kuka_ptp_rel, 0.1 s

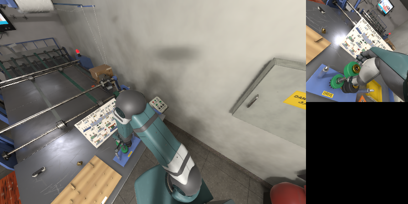R joints -33 40 127 -25 0, 449 275 212, 1 1 -100, 83 55 1, 48, tips 16 15 124, 24 78 125, 6 78 125. Torso joints 936. Base. Camera 17 145 993, 68 -24 -69, -33 -94 0

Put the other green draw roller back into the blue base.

PTP_REL {A1 0.05, A2 0.60, A3 0.09, A4 -0.71, A5 -0.04}
GRIP(33.4)
